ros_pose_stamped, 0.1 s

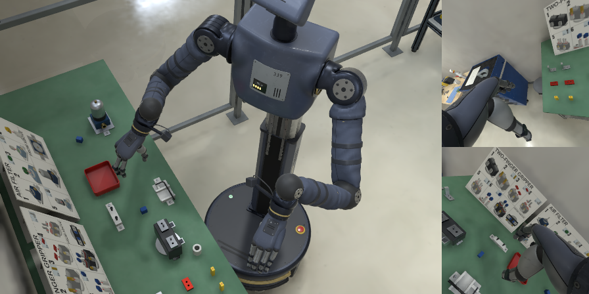R 455 -312 230, 1 0 -100, 94 -34 0, 76, tips 15 1 124, 23 90 125, 6 93 125, -10 40 66, -21 39 59. L 553 199 304, 0 0 -100, -100 0 0, 96, tips 15 12 123, 21 -106 124, 4 -106 125, -13 -107 122, -28 -104 102. Base. Camera 1194 388 1658, -53 -27 -80, -48 88 2
right_pose: {position: {x: 0.4555, y: -0.3117, z: 0.2301}, orientation: {x: -0.817, y: -0.576, z: -0.004, w: 0.000}}
right_gripper: {position: 0.0756}
right_thumb: {thumb_x: 0.0151, thumb_y: 0.0011, thumb_z: 0.1244}
right_index: {index_x: 0.0234, index_y: 0.0901, index_z: 0.1253}
right_middle: {middle_x: 0.0061, middle_y: 0.0934, middle_z: 0.1253}
right_ring: {ring_x: -0.0097, ring_y: 0.0401, ring_z: 0.0662}
right_little: {little_x: -0.0210, little_y: 0.0394, little_z: 0.0594}
left_pose: {position: {x: 0.5535, y: 0.1994, z: 0.3044}, orientation: {x: 0.707, y: -0.707, z: 0.000, w: 0.000}}
left_gripper: {position: 0.0960}
left_thumb: {thumb_x: 0.0150, thumb_y: 0.0120, thumb_z: 0.1231}
left_index: {index_x: 0.0211, index_y: -0.1057, index_z: 0.1242}
left_middle: {middle_x: 0.0040, middle_y: -0.1062, middle_z: 0.1253}
left_ring: {ring_x: -0.0126, ring_y: -0.1069, ring_z: 0.1215}
left_little: {little_x: -0.0282, little_y: -0.1044, little_z: 0.1022}
base: {forward: 0.0000, left: 0.0000, turn_left: 0.000}

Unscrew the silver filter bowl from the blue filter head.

right_pose: {position: {x: 0.4434, y: -0.3706, z: 0.2149}, orientation: {x: -0.905, y: -0.426, z: -0.004, w: 0.000}}
right_gripper: {position: 0.0689}
right_thumb: {thumb_x: 0.0151, thumb_y: 0.0061, thumb_z: 0.1244}
right_index: {index_x: 0.0234, index_y: 0.0870, index_z: 0.1253}
right_middle: {middle_x: 0.0061, middle_y: 0.0914, middle_z: 0.1253}
right_ring: {ring_x: -0.0098, ring_y: 0.0403, ring_z: 0.0662}
right_little: {little_x: -0.0208, little_y: 0.0395, little_z: 0.0595}
left_pose: {position: {x: 0.5536, y: 0.1994, z: 0.3045}, orientation: {x: 0.707, y: -0.707, z: 0.000, w: 0.000}}
base: {forward: 0.0000, left: 0.0000, turn_left: -0.001}
